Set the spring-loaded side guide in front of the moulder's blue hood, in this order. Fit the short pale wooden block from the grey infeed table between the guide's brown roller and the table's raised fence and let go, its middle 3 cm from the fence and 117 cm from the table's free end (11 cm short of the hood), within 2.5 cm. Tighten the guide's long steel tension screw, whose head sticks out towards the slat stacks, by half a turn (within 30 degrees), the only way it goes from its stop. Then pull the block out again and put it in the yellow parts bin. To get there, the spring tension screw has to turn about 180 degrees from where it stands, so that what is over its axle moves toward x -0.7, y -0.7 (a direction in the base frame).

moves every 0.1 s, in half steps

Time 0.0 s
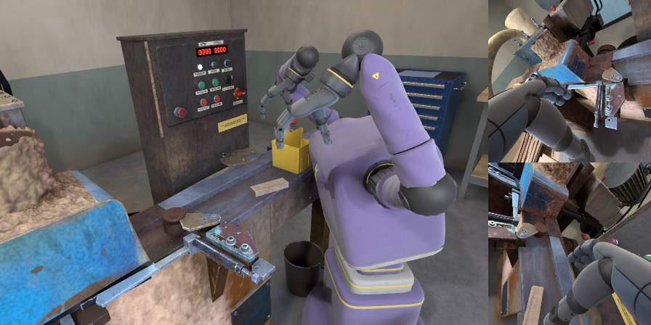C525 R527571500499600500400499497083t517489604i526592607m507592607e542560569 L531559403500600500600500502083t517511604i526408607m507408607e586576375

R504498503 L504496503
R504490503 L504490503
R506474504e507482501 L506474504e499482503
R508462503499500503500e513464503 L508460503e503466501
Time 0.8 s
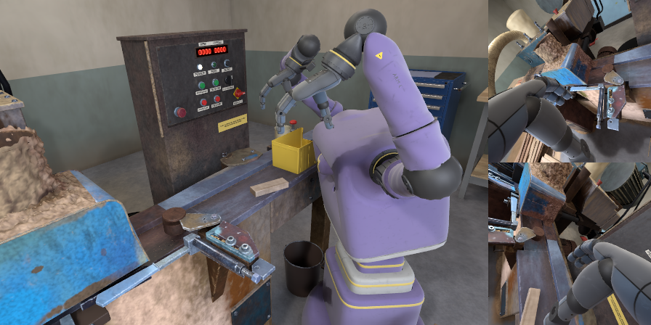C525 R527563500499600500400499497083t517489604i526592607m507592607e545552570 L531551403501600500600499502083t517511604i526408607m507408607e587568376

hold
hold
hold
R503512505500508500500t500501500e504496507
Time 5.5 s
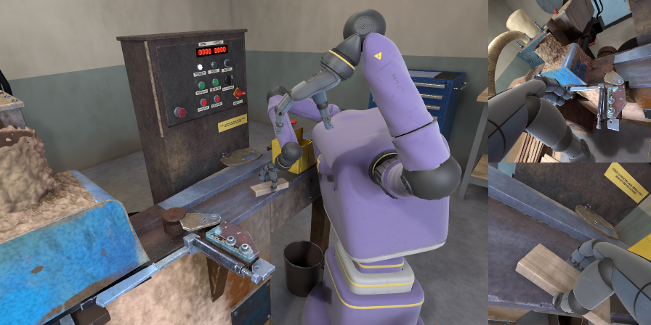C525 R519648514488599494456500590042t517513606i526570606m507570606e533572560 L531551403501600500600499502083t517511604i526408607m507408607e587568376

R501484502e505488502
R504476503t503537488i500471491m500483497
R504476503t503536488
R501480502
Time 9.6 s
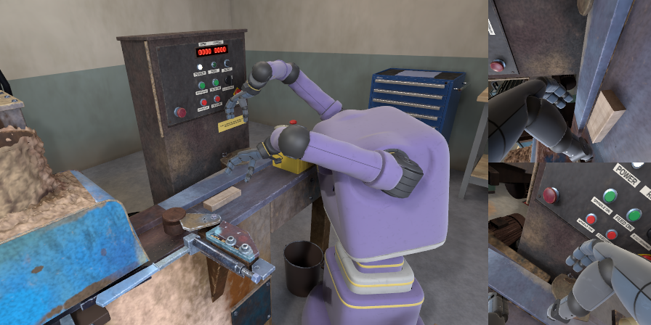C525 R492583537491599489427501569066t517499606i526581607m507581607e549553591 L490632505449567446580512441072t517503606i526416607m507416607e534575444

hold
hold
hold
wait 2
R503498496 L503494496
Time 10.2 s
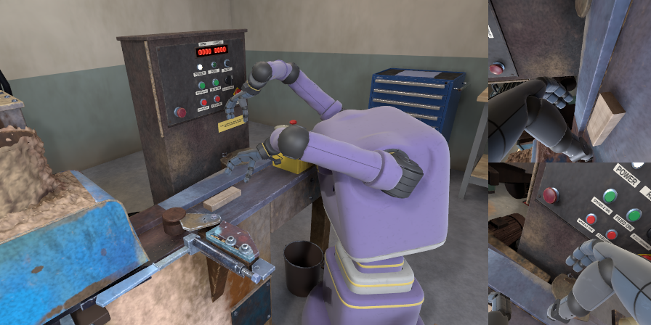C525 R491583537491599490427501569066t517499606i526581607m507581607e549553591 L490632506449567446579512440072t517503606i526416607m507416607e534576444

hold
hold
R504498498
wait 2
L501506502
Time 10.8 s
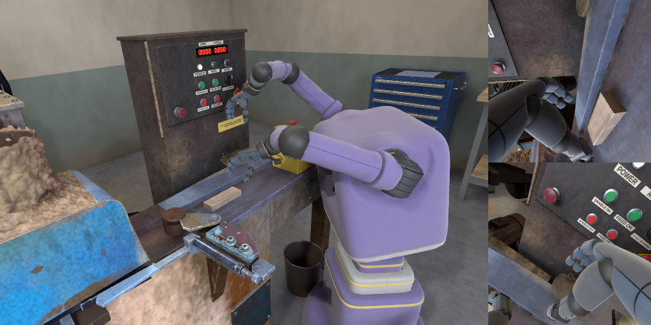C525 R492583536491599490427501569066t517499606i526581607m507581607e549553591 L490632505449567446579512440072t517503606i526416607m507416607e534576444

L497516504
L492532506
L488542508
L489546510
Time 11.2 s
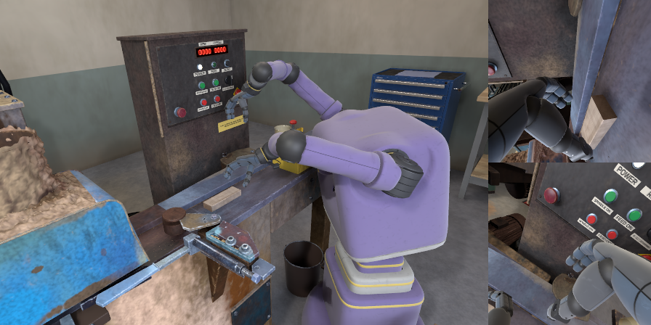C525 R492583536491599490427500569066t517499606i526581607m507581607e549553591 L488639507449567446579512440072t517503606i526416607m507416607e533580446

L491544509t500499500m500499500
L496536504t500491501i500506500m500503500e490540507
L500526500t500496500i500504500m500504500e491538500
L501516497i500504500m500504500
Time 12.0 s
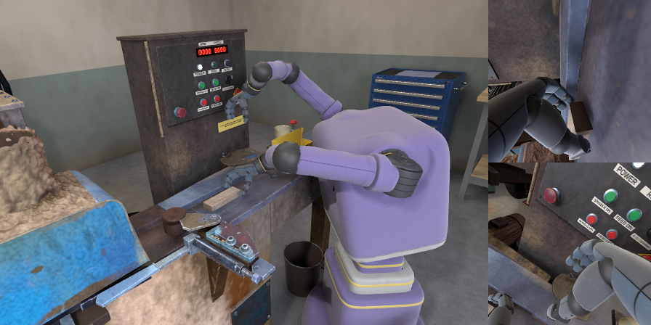C525 R492583536491599490427500569066t517499606i526581607m507581607e549553591 L487649508449567446579512440056t517496606i526424607m507424607e531589448

Lt501483499i500511498m500505499
Lt500499500i500504500m500504500
Lt500500499i500504500m500504500
Lt500493499i500508499m500504500
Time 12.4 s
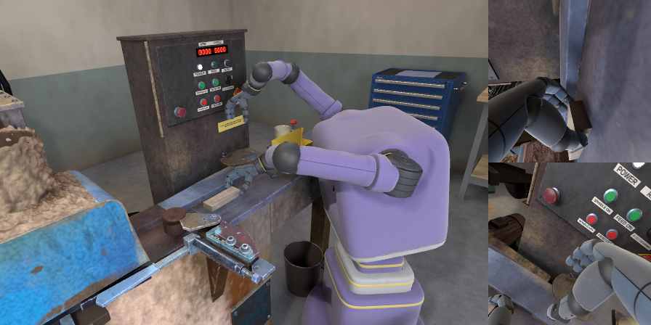C525 R492583537491599490427501569066t517499606i526581607m507581607e549553591 L487649508449567446579512440045t517490606i526430607m507430607e531589448

Lt501475495i500516496m500509498
Lt503463489i500524492m500513497
L501496497t503466490i500523493
L495496494t505466489i500524492
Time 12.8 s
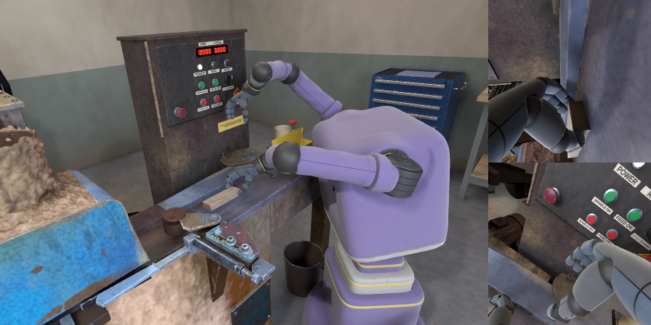C525 R492583537491599490427501569066t517499606i526581607m507581607e549553591 L487649508449567446579512440040t514487605i526431606m507431606e531589448

L483496488t507466490
L472496480
L464494473
L463492471
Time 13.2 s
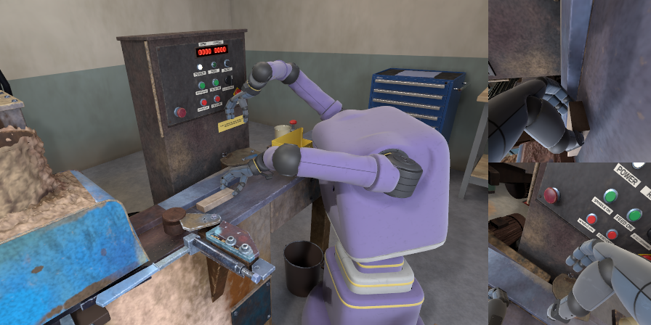C525 R492583536491599490427501569066t517499606i526581607m507581607e549553591 L481648504449567446579512440040t513487605i526431606m507431606e530589445

L467492474
L474486479t509466489
L479478484
L479476488
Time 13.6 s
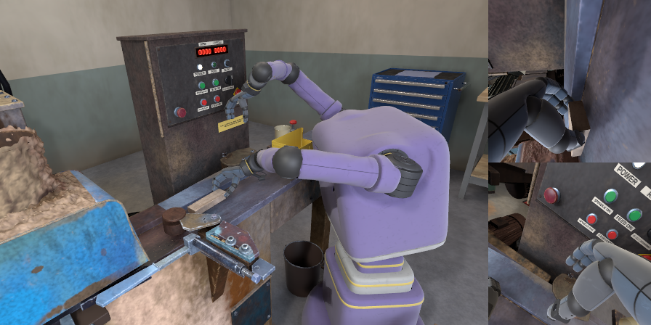C525 R492583536491599490427501569066t517499606i526581607m507581607e549553591 L474646500449567446579512440040t515487606i526431606m507431606e530589441

L476480492
L470486495e499500507
L468492498e499502512
L476494501
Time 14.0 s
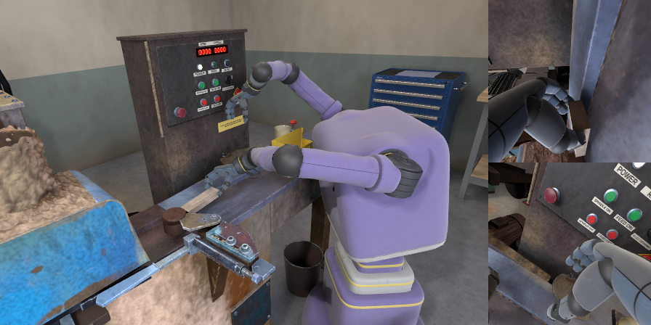C525 R492583536491599490427500569066t517499606i526581607m507581607e549553591 L467643499449567446579512440040t516487606i526431606m507431606e531588441

L487496500
L494496501
hold
hold
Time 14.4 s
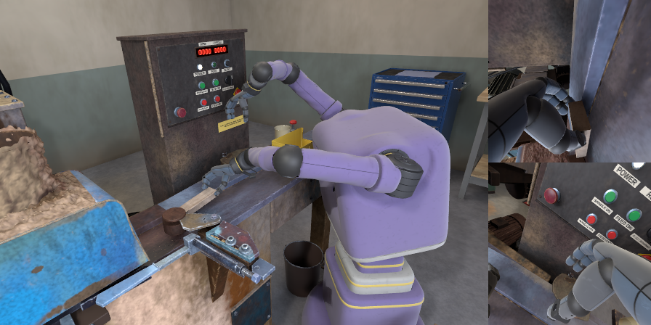C525 R492583536491599490427500569066t517499606i526581607m507581607e549553591 L465643499449567446579511440040t516488606i526433606m507433606e531589442

hold
L493496495t507465490i500521493
L484496486
L472498471
L463496462
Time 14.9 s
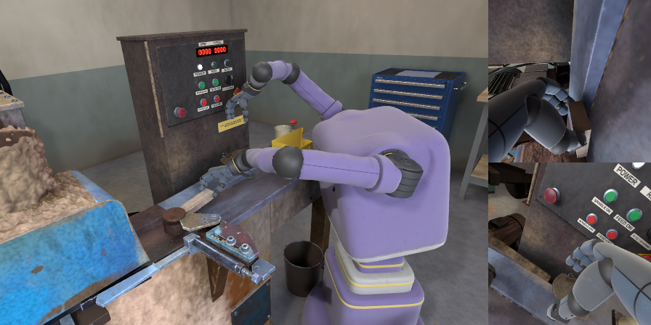C525 R492583536491599490427500569066t517499606i526581607m507581607e548553591 L462644496449567446579511440040t516489606i526433606m507433606e530589439

L457496454t507466490
L454496449499500503500
L451498446e500508482
L453498447t506464489e501506484
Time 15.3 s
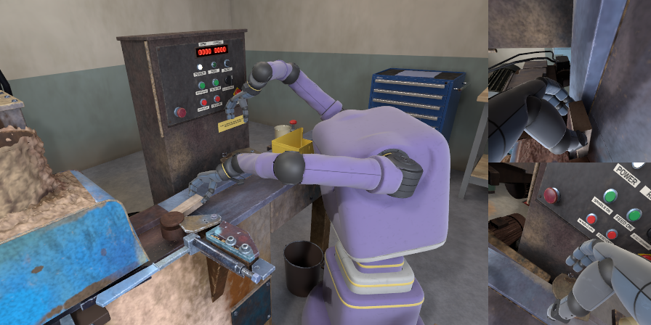C525 R492583536491599490427500569066t517499606i526581607m507581607e548553591 L453644486449567446579511440040t517489606i526433606m507433606e530590434

L458496452
L462498456t506462489
L468496462
L471496465
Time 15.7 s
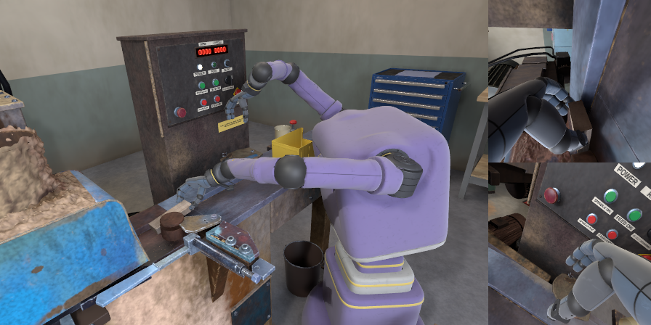C525 R492583536491599490427500569066t517499606i526581607m507581607e548553591 L444644477449567446579512440040t517489606i526433606m507434606e531592431

L473496469t506465490
L473496469
L475496468
L476498470
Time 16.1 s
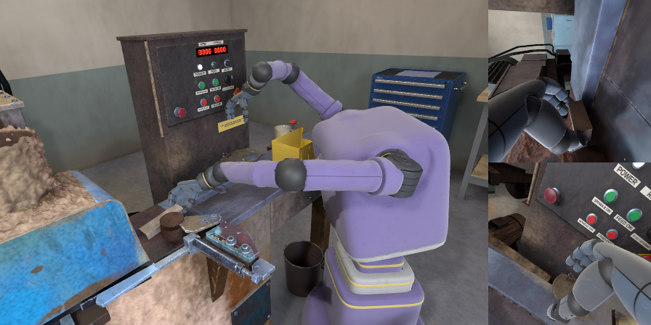C525 R492583536491599490427500569066t517499606i526581607m507581607e549553591 L438643471449567446579512440040t518489606i526433606m507433606e531594430

L482498478
L490496485
hold
hold
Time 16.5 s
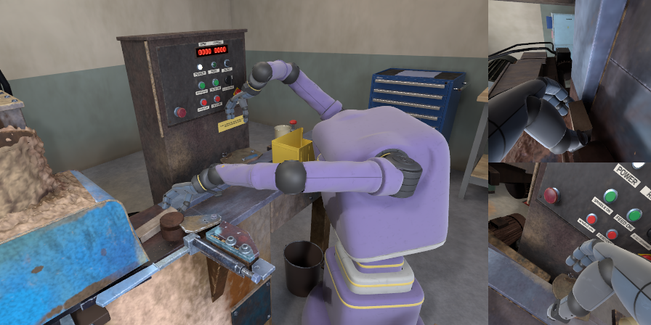C525 R492583536491599490427500569066t517499606i526581607m507581607e549553591 L435643468448567446579512440041t518489606i526433606m507433606e531595429

hold
L501498497t504472494i500515496m500507499
Lt501490499i500505499m500502500
Lt500501500i500499500m500499500
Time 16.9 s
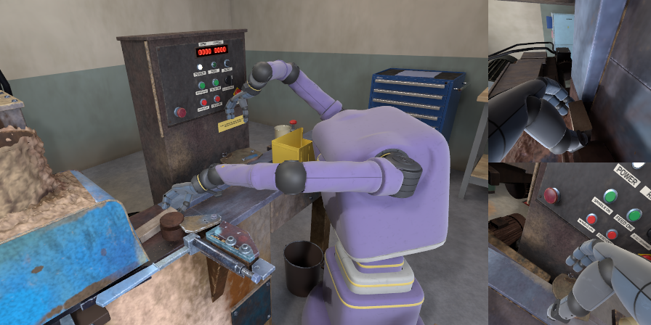C525 R492583536491599490427500569066t517499606i526581607m507581607e549553591 L435644468448567446579512440042t517490606i526432606m507433606e531595429

Lt500503500i500497500m500497500
L500496500t500505500i500495500m500495500
Lt500506499i500493500
Lt500503499i500495500
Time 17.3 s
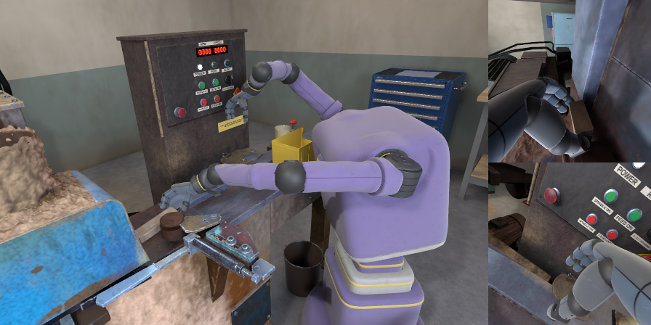C525 R492583536491599490427500569066t517499606i526581607m507581607e549553591 L434643468448567446579513440053t518496605i526427606m507427606e530595430

L504498500499500498500t499499500i500499500
L505498502t499503500i500494500m500494500
L508494507
L513490513t500504500i500494500m500494500
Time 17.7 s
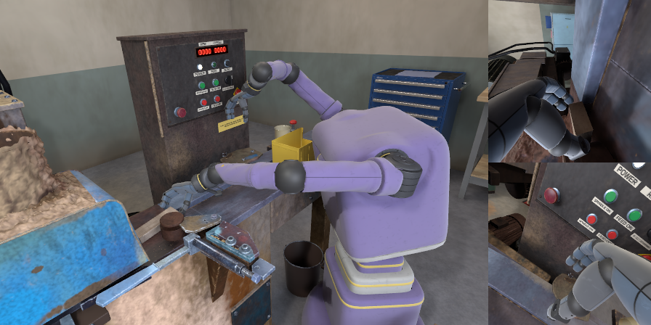C525 R492583536491599490427500569066t517499606i526581607m507581607e549553591 L435643469449567446579512440061t517498605i526422606m507422606e530595430

L524480521e501482506
L536470527501500502500
L546452529
L551436521503500501500
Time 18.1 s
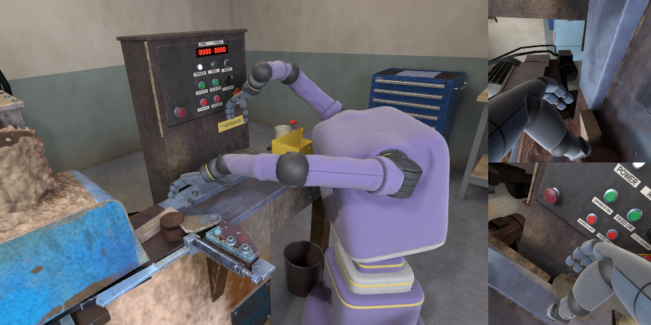C525 R492583536491599490427500569066t517499606i526581607m507581607e549553591 L443635474448567446579513440064t517499605i526420606m507420606e532589429

L554428509509506500500
L551428495519512497500i500501500m500501500e529456441
L547432470530516498500
L549440451542518499500
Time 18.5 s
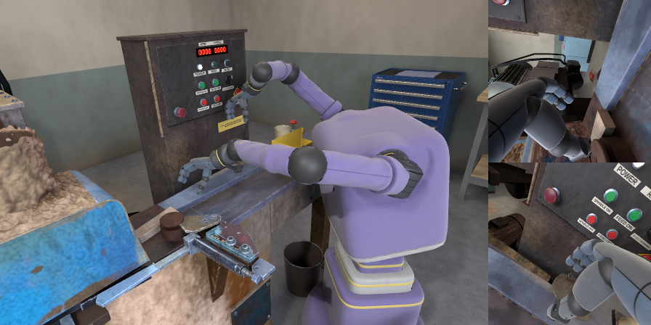C525 R492583537491599489427501569066t517499606i526581607m507581607e549553591 L454621471445575464573523436064t517500605i526420606m507420606e538579415

L552452434548516498500t500499500
L552460425552514496500
L554470419553510498500
L555478417553506498500e582536405
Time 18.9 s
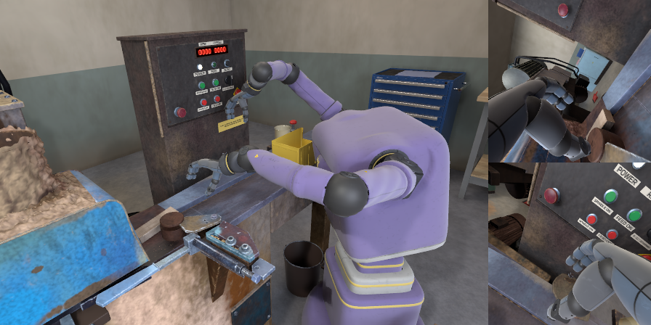C525 R492583536491599490427500569066t517499606i526581607m507581607e549553591 L465613456444583500568546443063t517499605i526421606m507421606e553584389

L557484413553504498500
L558488415554502500500
L559494412555498502500
L559496412553496503500i500501500m500501500
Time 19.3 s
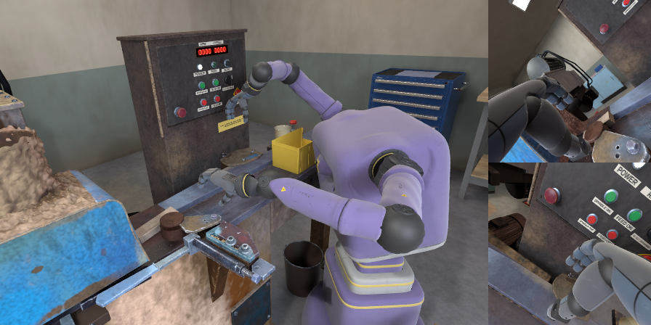C525 R492583536491599490427500569066t517499606i526581607m507581607e549553591 L477610437444576534568565467063t517499605i526421606m507421606e574594371

L562502413553494503500
L562504413551492504500t500499500
L555508423542490504500
L549510437536492504500
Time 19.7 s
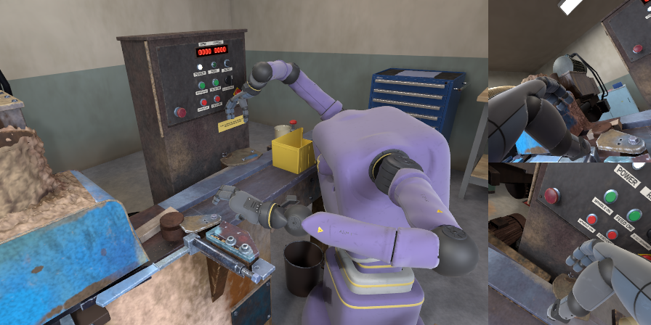C525 R492583536491599490427500569066t517499606i526581607m507581607e548553591 L489611419440559554568573496061t517498605i526421606m507421606e596603364

L545510442534492505500
L554514428538488505500
Re496502496 L566520413544484507500e581504502
L575530404547482510500
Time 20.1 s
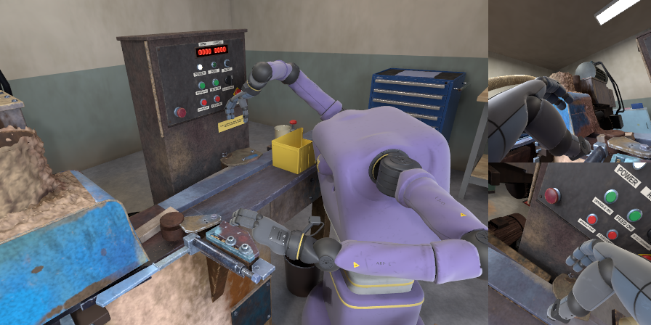C525 R492583536491599490427500569066t517499606i526581607m507581607e548553591 L501615401431537562563573527061t517498605i526421606m507421606e614606364

L575538404547480510500
L568552412547482510500
L558568424547486508500
L536584451540494504500
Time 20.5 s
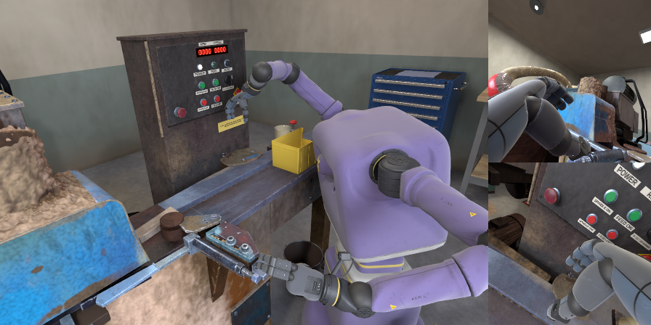C525 R492583536491599490427500569066t517499606i526581607m507581607e548553591 L514627382422510561554560559061t517498605i526421606m507421606e625605365

L512590483535502503500
L494574505525506501500
L487548515513506500500
L494522514
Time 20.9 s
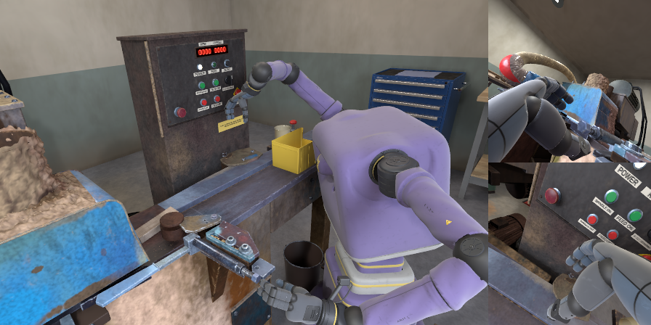C525 R491583536491599490427500569066t517499606i526581607m507581607e548553591 L513642382424500565556550566061t517498605i526421606m507421606e613607364

hold
hold
hold
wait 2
L500496504
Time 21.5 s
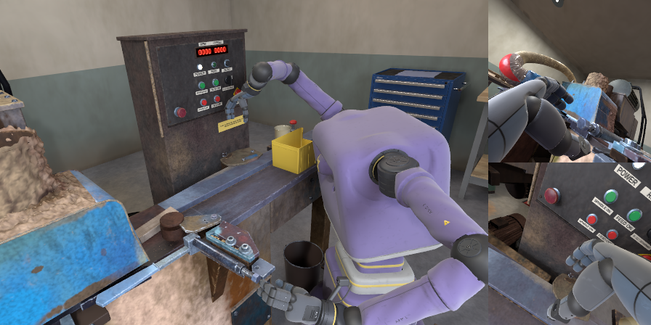C525 R492583536491599490427500569066t517499606i526581607m507581607e548553591 L513642382424500565556550566061t517498605i526421606m507421606e612608364

L498494505
L500494504
L502496504
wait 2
L496496504t500496500i500502500m500501500
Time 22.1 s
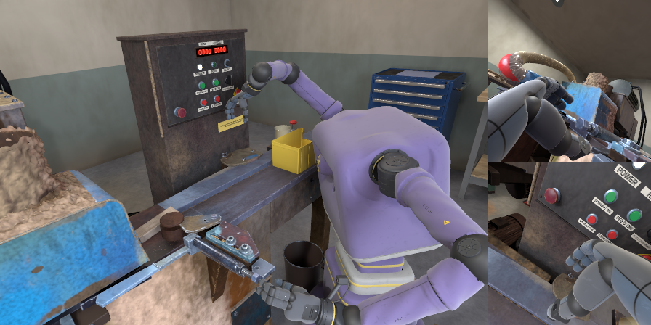C525 R492583536491599490427500569066t517499606i526581607m507581607e548553591 L513642383424500565556550566061t517498605i526421606m507421606e612608364

L487496511498502501500t500487500i500508500m500505500
L477496516497502504500t500493500i500505500m500505500
L470498521497500504500t500494500i500510500m500510500
L472498521t500496500i500507500m500507500
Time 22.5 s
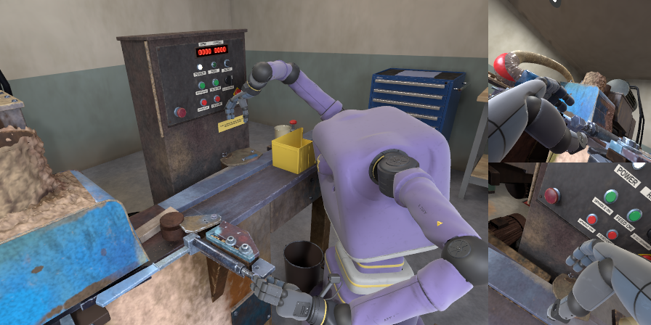C525 R492583536491599490427500569066t517499606i526581607m507581607e548553591 L508642386424500565556552565046t517490605i526428606m507428606e606609364

L481496516498500501500t500491500i500510500m500510500
L492496511t500489500i500511500m500511500
L498496505t500496500i500504500m500502500
Lt501485497i500511497m500506499
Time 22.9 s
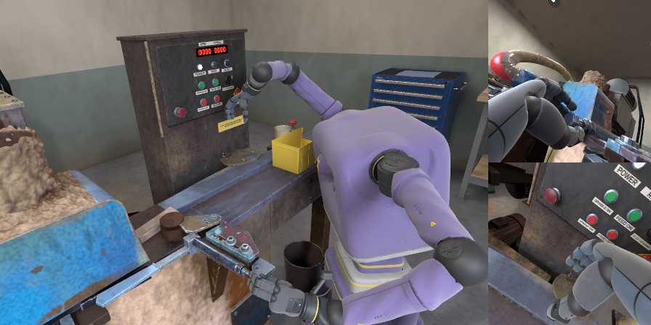C525 R492583536491599490427500569066t517499606i526581607m507581607e548553591 L505642388424500565556553564026t517481605i526439606m507439606e604609364

L501496502t500494500i500505500m500505500
Lt499493500i500504500m500504500
Lt499506501i500503501m500503501
Li500504500m500504500
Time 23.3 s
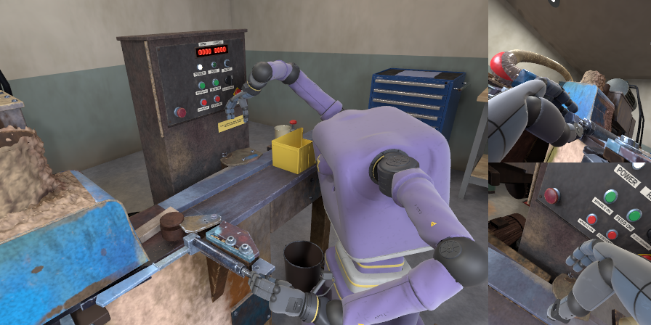C525 R492583536491599490427500569066t517499606i526581607m507581607e548553591 L505642388424500565556553564018t517478606i526444606m507444606e604609364

Li500504500m500499500
Lt500502500i500505500m500498500
Lt501486497i500507497m500504499
Lt503472491i500516493m500509497
Lt504463483i500523487m500513494
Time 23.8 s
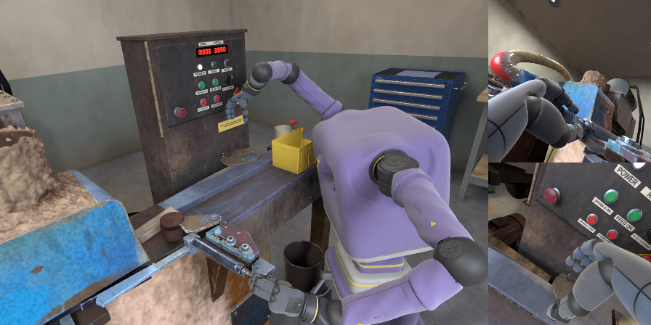C525 R492583536491599490427500569066t517499606i526581607m507581607e548553591 L505642388424500565556553564013t517476605i526447606m507447606e603609364

Lt503472488i500519490m500510495
Lt501477491i500516492m500508496
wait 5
L505496502
hold
Lt500476490i500517491m500509496
Lt501473488i500520489m500511495
Lt501470486i500522488m500512495
L504496503492500506500t501468484i500523487
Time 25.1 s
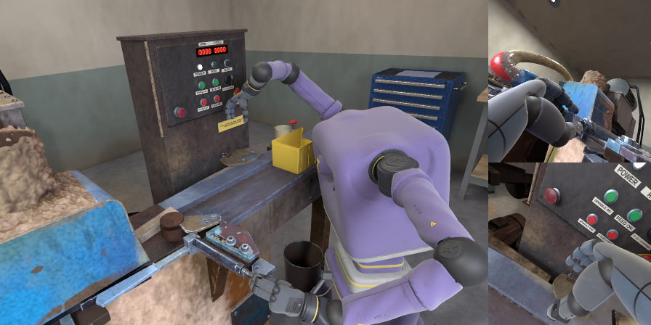C525 R492583536491599490427500569066t517499606i526581607m507581607e548553591 L505642388424500565555553564011t518474605i526447606m507447606e604609364

L504496503478500518500m500512494
L504496503465502529500t501469485
L503496501458502537500
L503496501450500543500t500474489i500519490m500510496
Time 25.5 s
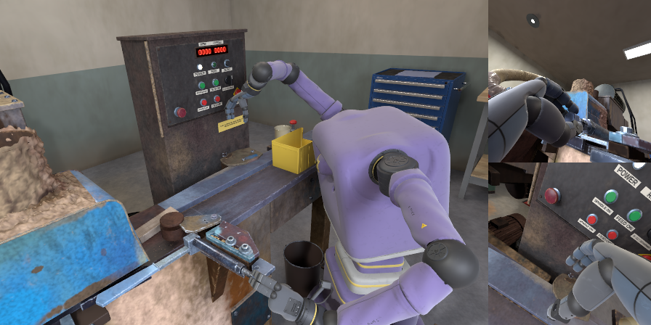C525 R492583536491599490427500569066t517499606i526581607m507581607e548553591 L505642388425500566543576549011t519474605i526447606m507447606e598611364

L504496503442500549500t498478491i500516492m500508496
L504496503437500554500
L504496503434502555500
L503494501428502558500
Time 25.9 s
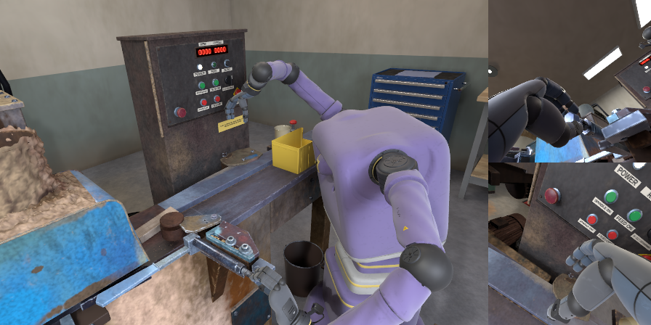C525 R492583536491599490427500569066t517499606i526581607m507581607e548553591 L505642388424500565506600507012t519474605i526447606m507447606e588615367

L503494501426500562500
L504494503425500564500
L503494501423500565500
L503494501423500565500t498476491i500517492m500508497
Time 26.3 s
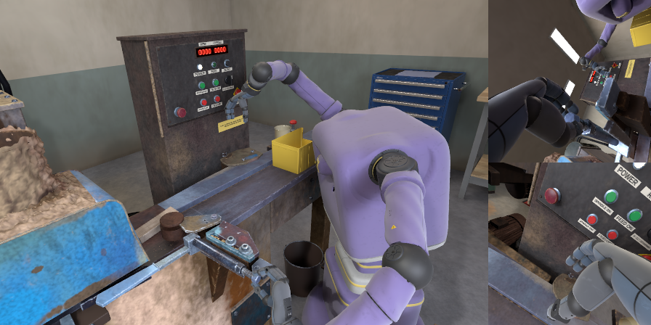C525 R491583536491599490427500569066t517499606i526581607m507581607e548553591 L505642388424500565460579454012t519475605i526448606m507448606e581616369

L504494500424500563500t497477491i500516492e489476501
L504494500426500562500t497476490
L504494500428500561500i500516492
L504494500430500557500t497472488i500518490m500509496
